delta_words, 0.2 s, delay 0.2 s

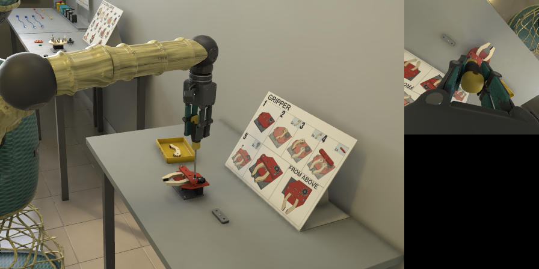R 22 536 1218, 1 100 0, -77 0 64, 31. Base. Camera 769, 3 41 91, 100 -7 0

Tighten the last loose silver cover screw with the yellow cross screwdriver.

R right 2 down 3 away 1 cw 51 close 31 B500500500
